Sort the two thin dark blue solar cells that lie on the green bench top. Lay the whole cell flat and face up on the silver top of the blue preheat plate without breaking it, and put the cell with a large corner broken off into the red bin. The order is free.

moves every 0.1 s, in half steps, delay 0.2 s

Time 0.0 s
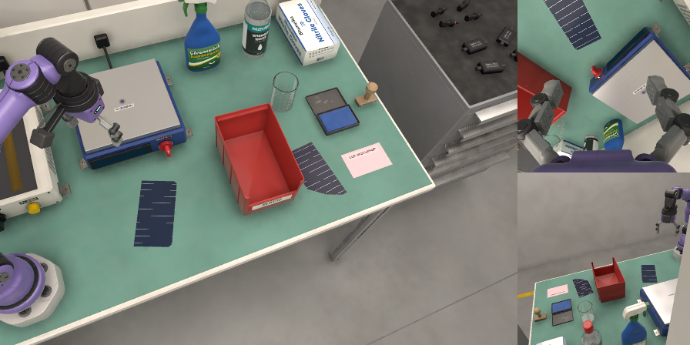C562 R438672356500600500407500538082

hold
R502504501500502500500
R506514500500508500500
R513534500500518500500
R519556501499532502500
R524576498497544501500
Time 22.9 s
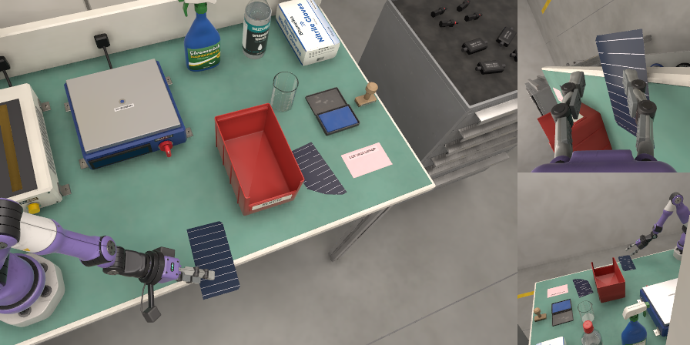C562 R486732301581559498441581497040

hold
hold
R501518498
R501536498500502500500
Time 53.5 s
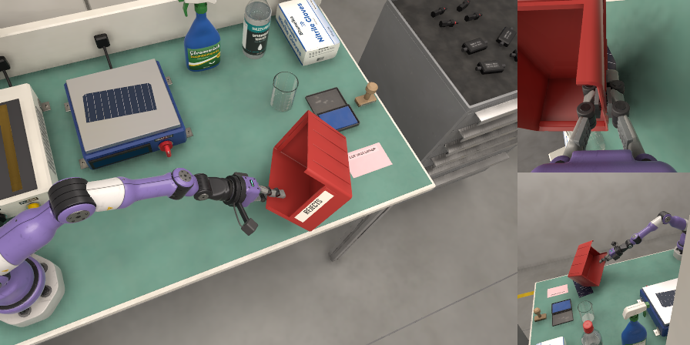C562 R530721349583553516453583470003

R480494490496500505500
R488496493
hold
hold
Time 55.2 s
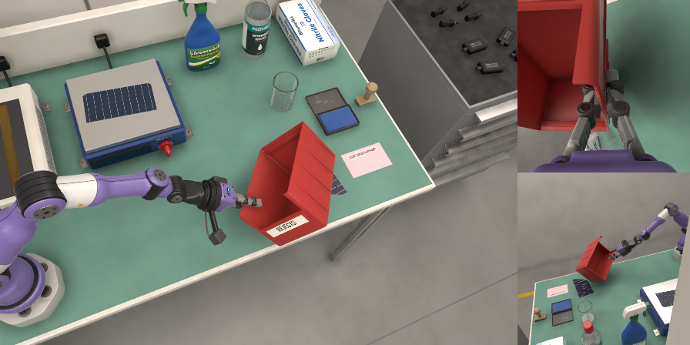C562 R515721342581557510443582496003

R463526501519518494500
R464526504520518492500
R470524506515516493500
R479520505511512493500
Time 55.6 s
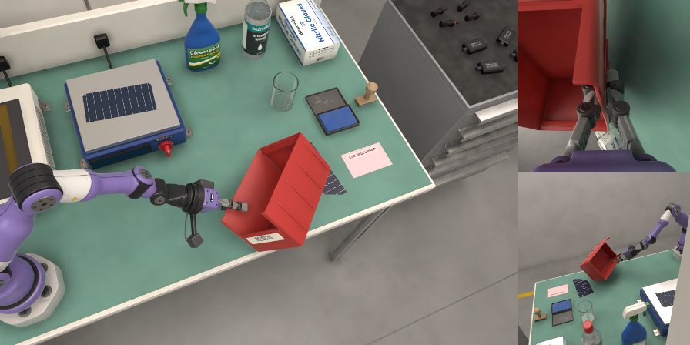C562 R508726343584554507446583515003

R485518505508508495500
R490514505507506494500
R492514504504504495500
R495516502503502497514
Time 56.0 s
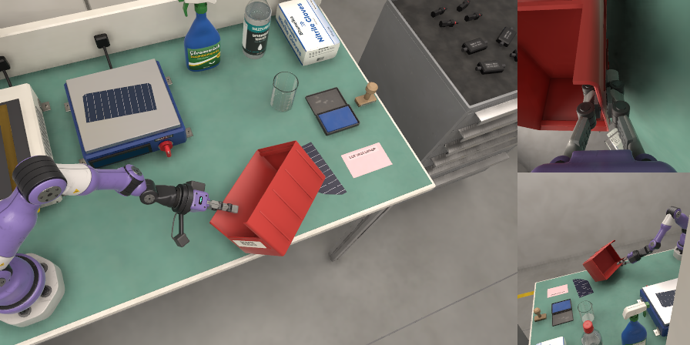C562 R503731344586550504450583526003

R497510501501502498504
hold
R500502500500500500500
hold
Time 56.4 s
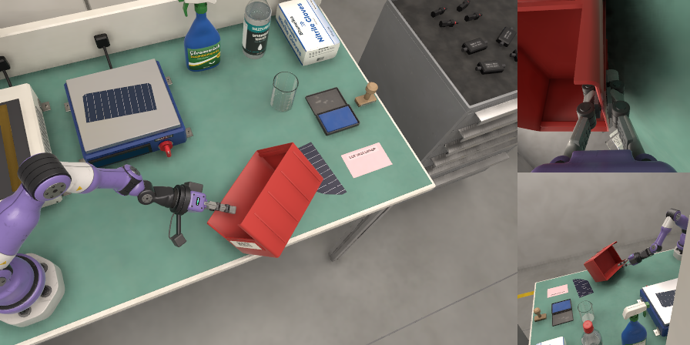C562 R502733344587549503453583528004

hold
R499500497500498500500
R495500496505490498500
R491498495510484495500
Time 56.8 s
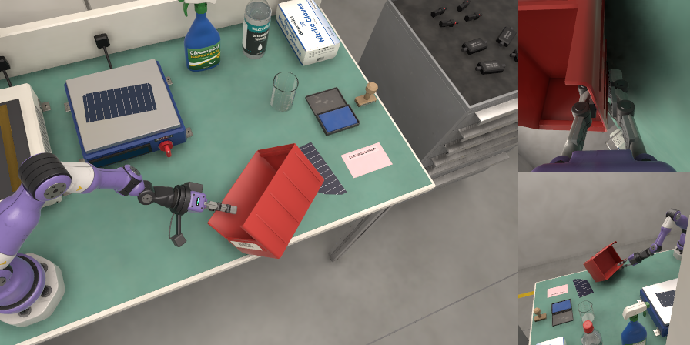C562 R502733344587549503453583529010

R489496496513480494500
R487496495511478493500
R488494493512478492500
R489494494511480493500
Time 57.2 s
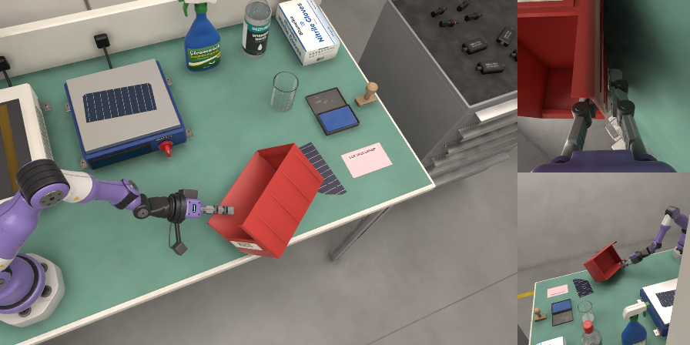C562 R500733343588544520452583528010

R493496495508488496500
hold
hold
hold
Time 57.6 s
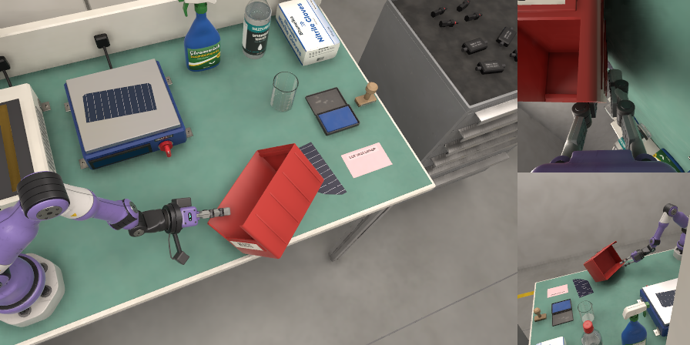C562 R498732342587539531452583529010

R500500500500500500490
hold
hold
hold
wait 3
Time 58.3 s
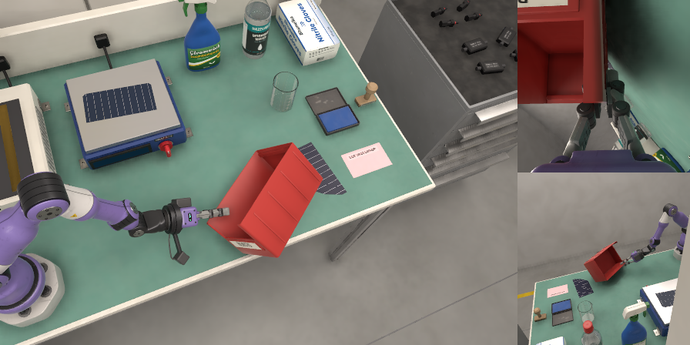C562 R498732342587539531452583528003

hold
R501490503499500502500
R505480504500502504500
R511476504501504503500
R518476503503504503500
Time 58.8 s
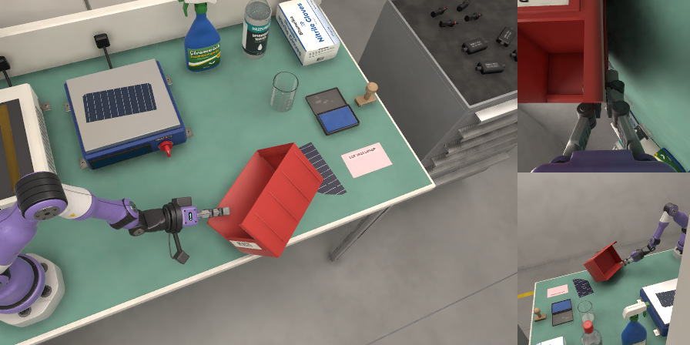C562 R499730342586542530450582529003

R537474503507506505500
R557476502510510508500
R566478499511510511500
R567480497511510511500
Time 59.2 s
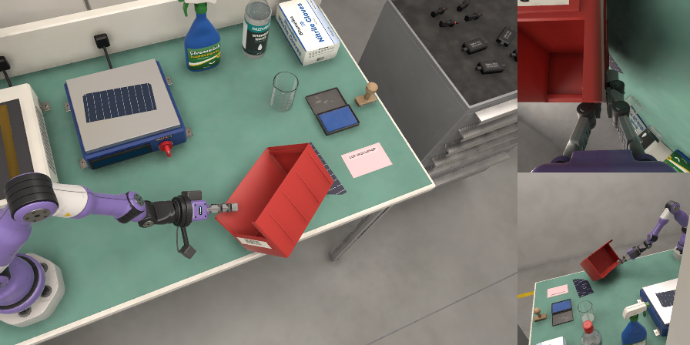C562 R505726343584546528446577533003

R569482498512512509500
R569484498512512509500
R569482498514510509500
R570484496514510509500
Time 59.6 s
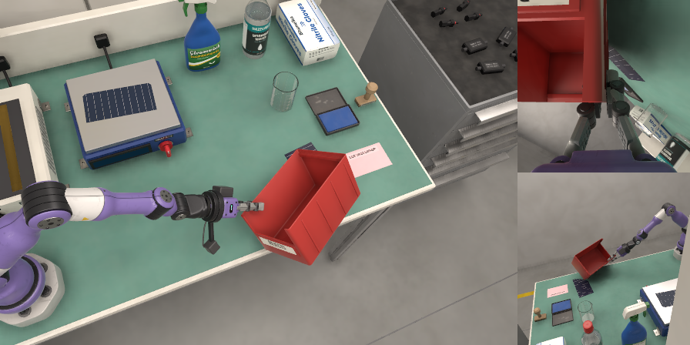C562 R522722343579556524440566545003

R563486498512510507500
R554488499511508504500
R547492500509508503500
R540496500507508503500
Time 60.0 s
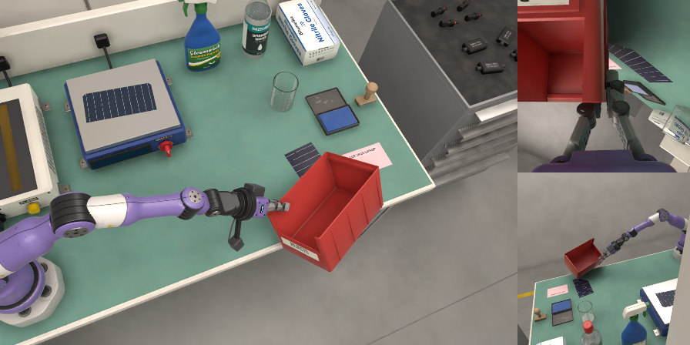C562 R535720342575562525437555555003

R538498501508506501500
R535500502508504501500
R523500500
R511498500501502496500
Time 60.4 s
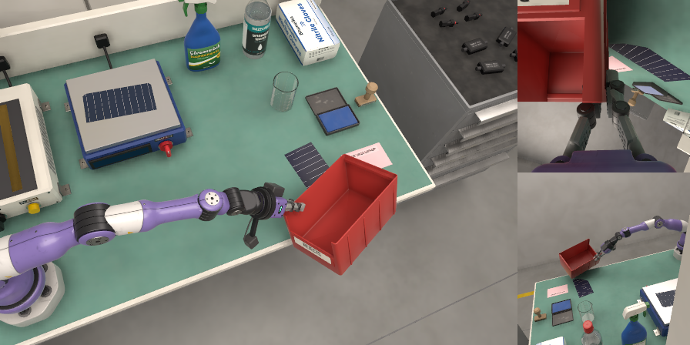C562 R543720342572564525437548560003

R504498501
hold
hold
hold
